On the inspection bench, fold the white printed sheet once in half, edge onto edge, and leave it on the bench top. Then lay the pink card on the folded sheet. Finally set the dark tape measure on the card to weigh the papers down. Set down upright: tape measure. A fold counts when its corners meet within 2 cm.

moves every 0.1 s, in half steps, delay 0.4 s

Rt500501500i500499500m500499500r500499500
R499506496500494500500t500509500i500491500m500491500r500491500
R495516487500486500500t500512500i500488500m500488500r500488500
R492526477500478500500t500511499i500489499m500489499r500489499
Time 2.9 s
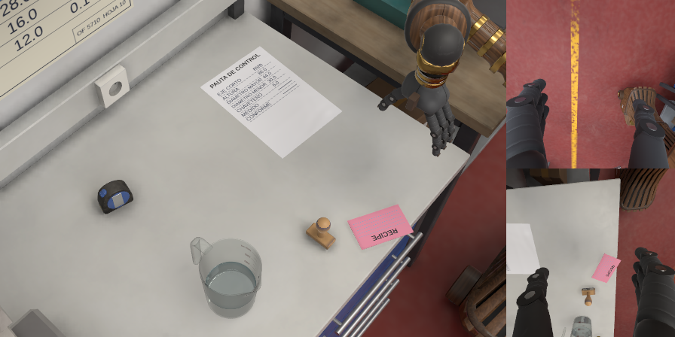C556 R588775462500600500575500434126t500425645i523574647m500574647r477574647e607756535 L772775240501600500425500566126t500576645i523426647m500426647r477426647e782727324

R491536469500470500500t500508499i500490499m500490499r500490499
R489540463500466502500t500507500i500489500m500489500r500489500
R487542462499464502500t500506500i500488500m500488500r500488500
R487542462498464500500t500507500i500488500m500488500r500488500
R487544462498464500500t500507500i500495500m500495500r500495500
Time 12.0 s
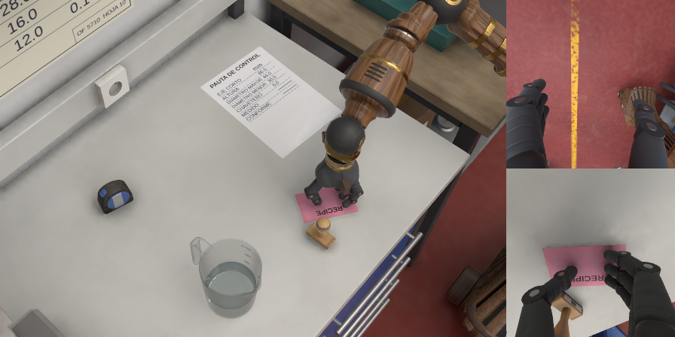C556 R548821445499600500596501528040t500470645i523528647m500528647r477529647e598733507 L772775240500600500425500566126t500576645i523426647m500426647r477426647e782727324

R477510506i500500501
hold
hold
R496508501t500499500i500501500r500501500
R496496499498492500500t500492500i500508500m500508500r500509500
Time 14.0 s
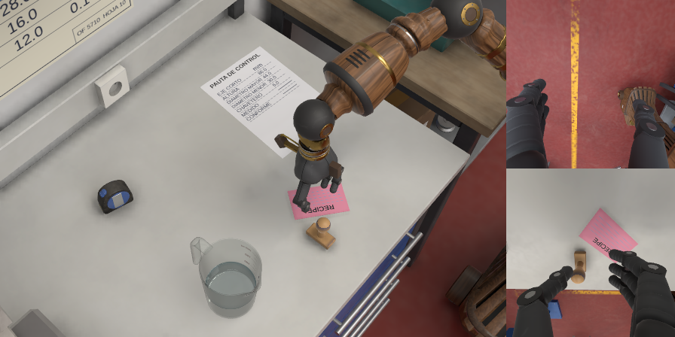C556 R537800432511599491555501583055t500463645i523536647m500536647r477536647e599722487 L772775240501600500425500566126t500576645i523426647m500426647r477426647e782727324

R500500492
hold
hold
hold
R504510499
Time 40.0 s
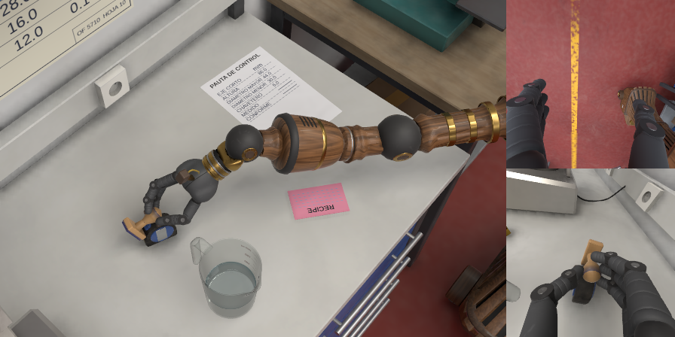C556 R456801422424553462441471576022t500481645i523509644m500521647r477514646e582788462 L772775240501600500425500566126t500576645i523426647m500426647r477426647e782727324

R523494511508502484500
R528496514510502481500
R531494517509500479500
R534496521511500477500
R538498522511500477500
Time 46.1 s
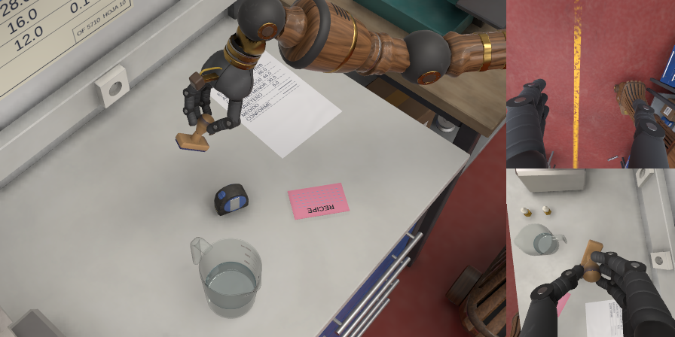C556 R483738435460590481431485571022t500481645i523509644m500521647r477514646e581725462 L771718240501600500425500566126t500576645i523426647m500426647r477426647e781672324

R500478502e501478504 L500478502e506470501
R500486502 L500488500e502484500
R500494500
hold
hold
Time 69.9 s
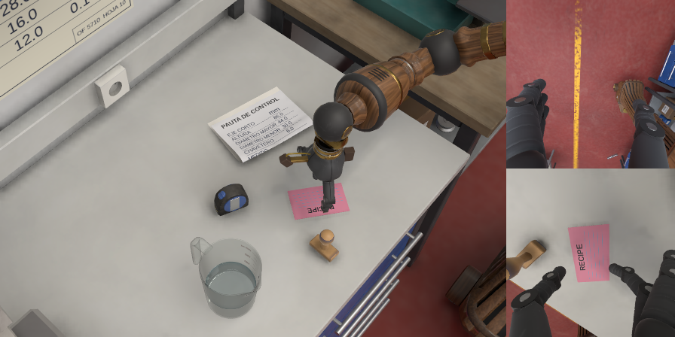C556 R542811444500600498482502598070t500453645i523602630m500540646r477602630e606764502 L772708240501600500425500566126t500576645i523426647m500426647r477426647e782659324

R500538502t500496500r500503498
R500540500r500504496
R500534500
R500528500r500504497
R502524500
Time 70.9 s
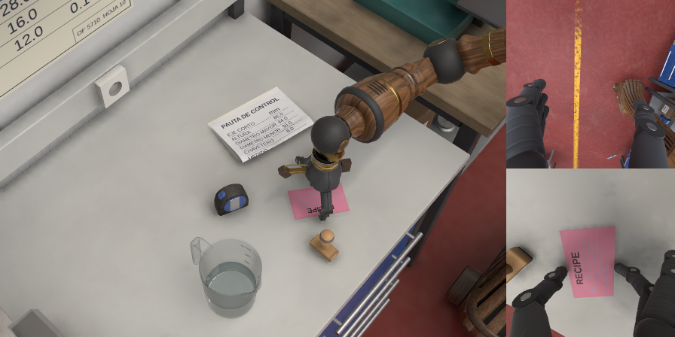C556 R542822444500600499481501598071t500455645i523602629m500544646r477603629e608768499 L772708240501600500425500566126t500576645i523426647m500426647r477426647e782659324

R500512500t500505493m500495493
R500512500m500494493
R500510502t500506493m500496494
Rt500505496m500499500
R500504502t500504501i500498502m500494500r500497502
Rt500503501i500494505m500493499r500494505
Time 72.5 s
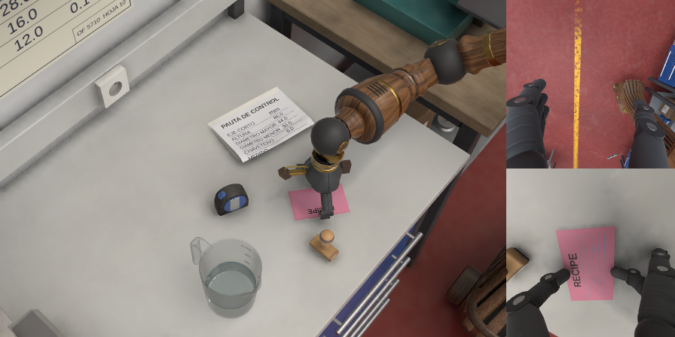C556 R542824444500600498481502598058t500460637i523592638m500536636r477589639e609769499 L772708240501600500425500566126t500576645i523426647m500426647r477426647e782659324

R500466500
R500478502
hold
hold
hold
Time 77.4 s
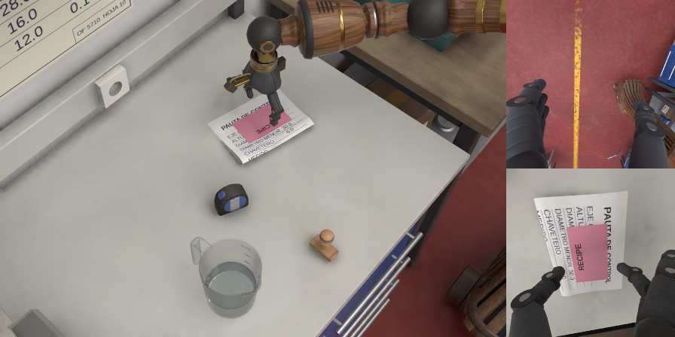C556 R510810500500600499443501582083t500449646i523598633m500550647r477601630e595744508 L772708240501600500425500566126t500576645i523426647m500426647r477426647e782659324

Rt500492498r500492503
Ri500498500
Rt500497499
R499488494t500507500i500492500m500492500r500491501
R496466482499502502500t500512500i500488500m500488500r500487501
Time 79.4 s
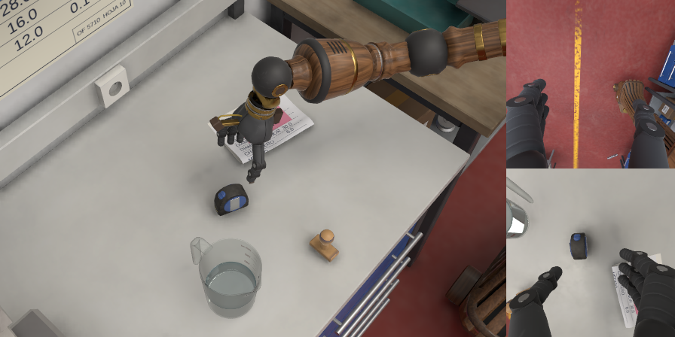C556 R498793449475596489459500591088t500446645i523552647m500552647r477552647e592749487 L772708240501600500425500566126t500576645i523426647m500426647r477426647e782659324

hold
hold
hold
R494524499500498500500t500504500i500497500m500497500r500497500
R489550496t500512500i500489500m500488500r500489500
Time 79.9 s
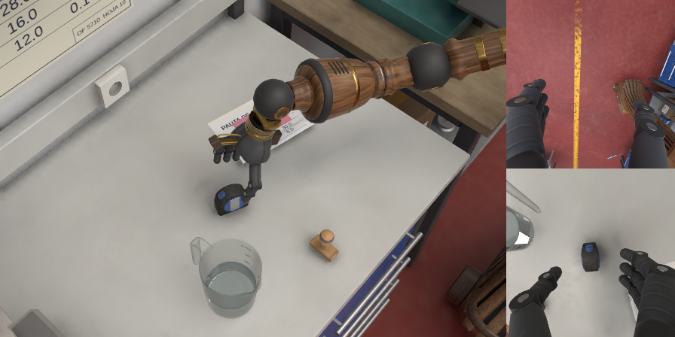C556 R496797442471595488461500592089t500445645i523552647m500553647r477553647e592752481 L772708240501600500425500566126t500576645i523426647m500426647r477426647e782659324

R488562495500498500500i500488500r500488500
R488562495500498500500i500488500m500488500r500488500
R491554496t500505500i500488500m500488500r500488500
R495544497t500504500i500488500m500488500r500488500
R498522500t500505500i500488500m500488500r500488500
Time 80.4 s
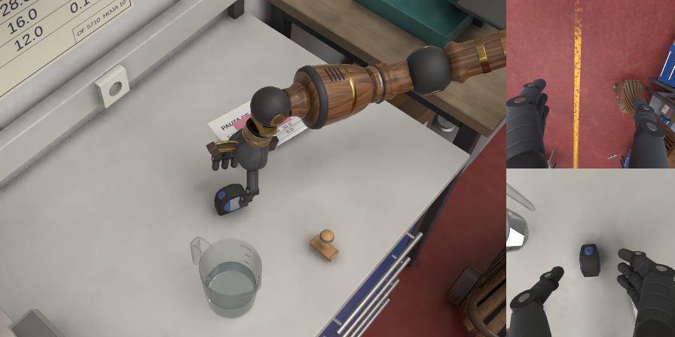C556 R495804442471595488460500592077t500451645i523547647m500546647r477547647e592753478 L772708240501600500425500566126t500576645i523426647m500426647r477426647e782659324

R500506500t500510500i500488500m500488500r500488500
Rt500511500i500488500m500488500r500488500
Rt500512500i500494500m500495500r500494500
Rt500513500i500495500m500495500r500495500
Rt500504499i500498499m500498499r500498499
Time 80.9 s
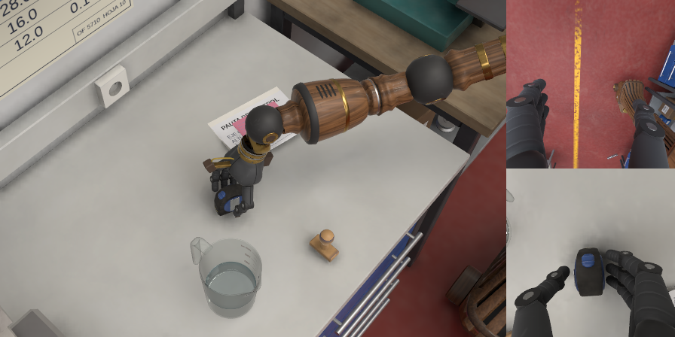C556 R493815441471595488459500591049t500461645i523528647m500528647r477528647e592752472 L772708240501600500425500566126t500576645i523426647m500426647r477426647e782659324

Rt500506498i500495499m500494499r500495499
Rt500511496i500491498m500492498r500491498
Rt500518493i500489497m500489497r500489497
Rt500519493i500489497m500490497r500489497
R500494502t500520493i500489497m500489497r500489497
R500474502
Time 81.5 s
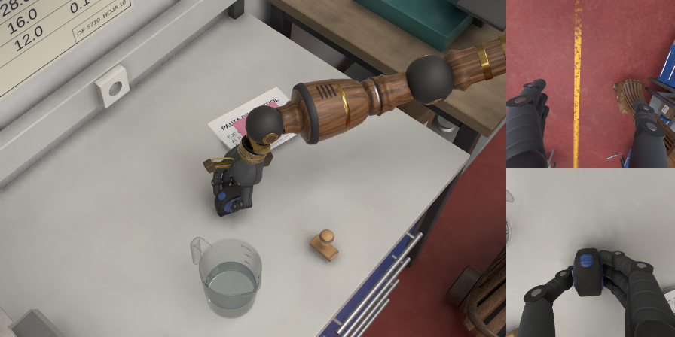C556 R493815441471595488459500591029t500473645i523519646m500519646r477519646e592752472 L771708240501600500425500566126t500576645i523426647m500426647r477426647e782659324

R501452504
R505442519500492500500t500518494m500490497
R512444542500484500500
R520462567498474500500t500516495i500490497r500490497
R525484589500464500500i500491497m500491497
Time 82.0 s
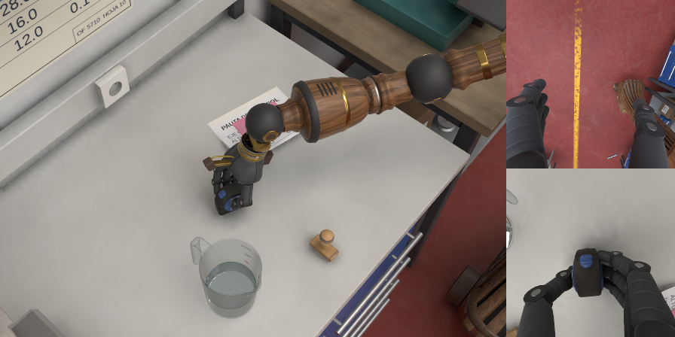C556 R493812441471595488459500591026t500474644i523518647m500518647r477518647e592752473 L771708240501600500425500566126t500576645i523426647m500426647r477426647e782659324

R528496600500460498500r500491497
R528500600500460498500t500515495
R529500598500460500500
R529498598500460500500
R529498598500460498500
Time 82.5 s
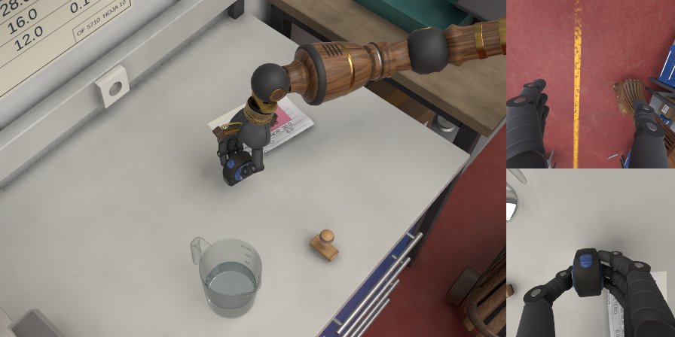C556 R498803457475595482440499580026t500473644i523518647m500518647r477518647e594752491 L771708240501600500425500566126t500576645i523426647m500426647r477426647e782659324

R529498598500462498500
R526502592500464500500
R524506583500466500500
R517518555500476500500
R509528529500488500500
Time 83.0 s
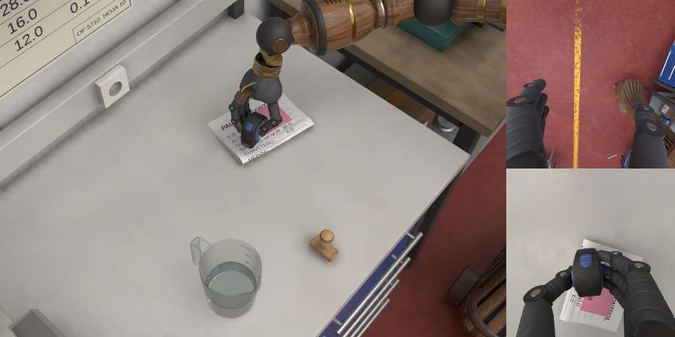C556 R506803484484595474414500552027t500473644i523518647m500518647r477518647e598742516 L772708240501600500425500566126t500576645i523426647m500426647r477426647e782659324

R504532509
R502530501
R500526502
R500522500
R502512500
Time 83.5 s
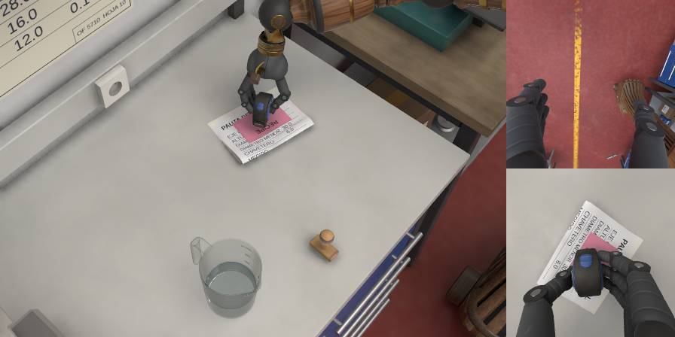C556 R510809499490595470405500532027t500473644i523518647m500518647r477518647e600736523 L772708240501600500425500566126t500576645i523426647m500426647r477426647e782659324

R502502500
hold
hold
hold
hold
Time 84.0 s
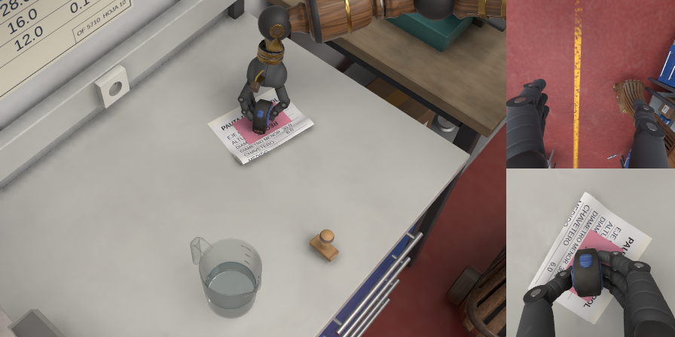C556 R510815499490595470405499532027t500473644i523518647m500518647r477518647e600741520 L771708240501600500425500566126t500576645i523426647m500426647r477426647e782659324

Rt500508498i500496498m500496498r500495498
R500496500t500501500i500499500m500499500r500499500
R500494500t500499500i500502500m500502500r500502500
R500488502t500498500i500503500m500503500r500503500
R501470506t500497500i500504500m500504500r500504500
R504450507t500492500i500512500m500512500r500512500
R500434508t500482500i500519500m500519500r500519500
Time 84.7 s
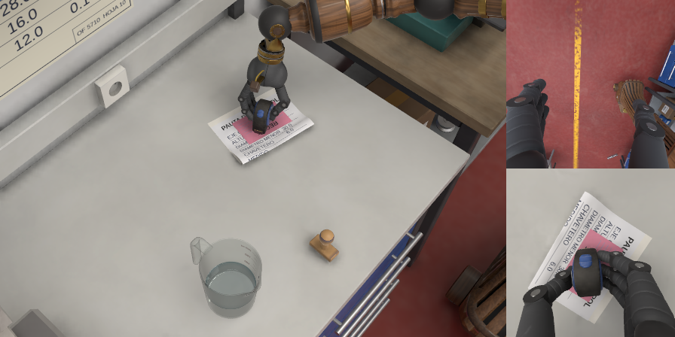C556 R510814499490595471405499532029t500472645i523518647m500518647r477518647e600741520 L772708240501600500425500566126t500576645i523426647m500426647r477426647e782659324

R496424509t500480500i500521500m500521500r500521500
R488416509t500487500i500516500m500516500r500516500
R481416507t500495499r500509499
R482434504
R488454503t500501500
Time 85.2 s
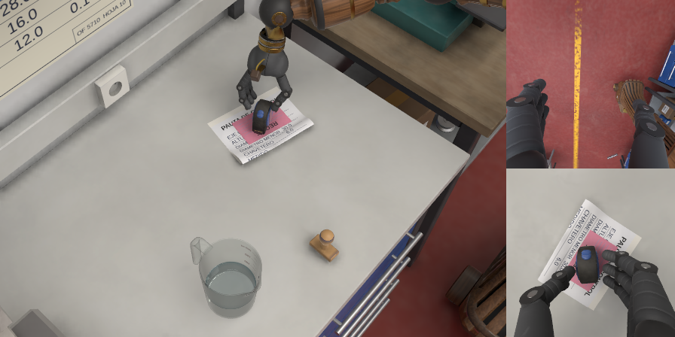C556 R510804501489595471405499532047t500464645i523529647m500529647r477529647e600733525 L772708240501600500425500566126t500576645i523426647m500426647r477426647e782659324

R495476503r500501500
hold
hold
hold
hold
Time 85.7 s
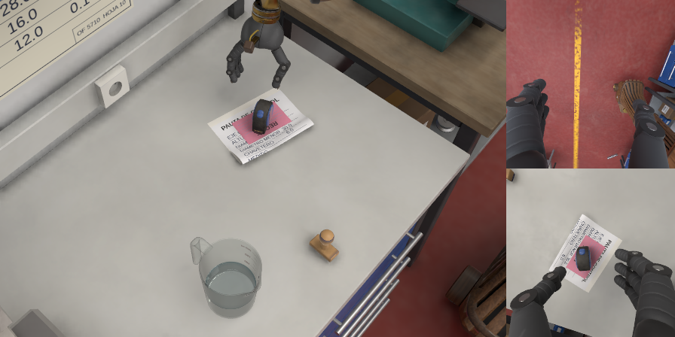C556 R506785502490595471405499532074t500453645i523545647m500545647r477545646e598724525 L772708240501600500425500566126t500576645i523426647m500426647r477426647e782659324

hold
R500500498
hold
hold
R500500502
hold
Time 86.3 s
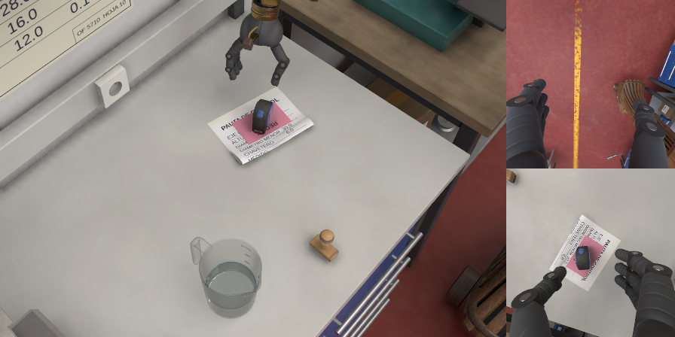C556 R506784503490595471405500532074t500453645i523545647m500545647r477546647e598724525 L772708240501600500425500566126t500576645i523426647m500426647r477426647e782659324

hold
hold
hold
hold
hold
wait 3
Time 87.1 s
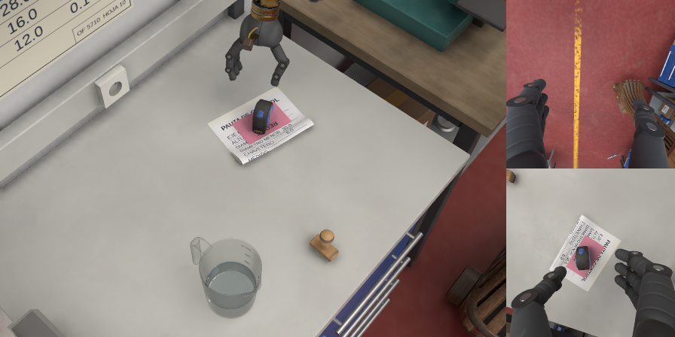C556 R506785502490595471405500532074t500453645i523545647m500545647r477546647e598725525 L772708240501600500425500566126t500576645i523426647m500426647r477426647e782659324

hold
hold
hold
hold
hold
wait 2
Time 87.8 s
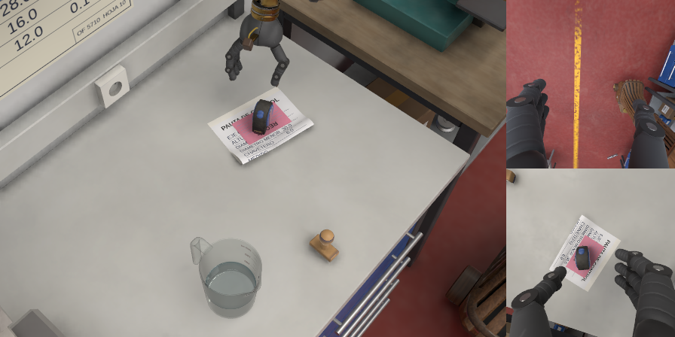C556 R506785502490595471405499532074t500453645i523545647m500545647r477546647e598725525 L772708240501600500425500566126t500576645i523426647m500426647r477426647e782659324

hold
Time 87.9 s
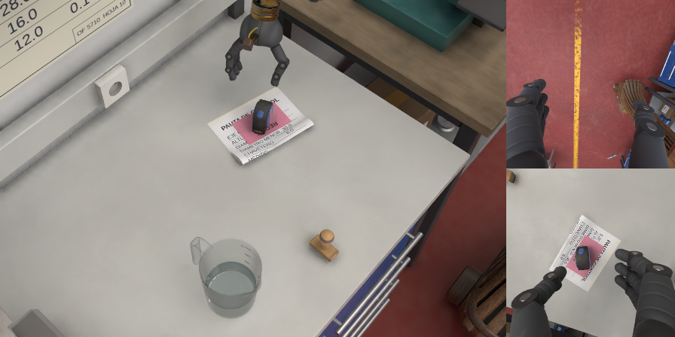C556 R506785502490595471405499532074t500453645i523545647m500545647r477546647e598725525 L772708240501600500425500566126t500576645i523426647m500426647r477426647e782659324

hold
hold
hold
hold
hold
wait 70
done
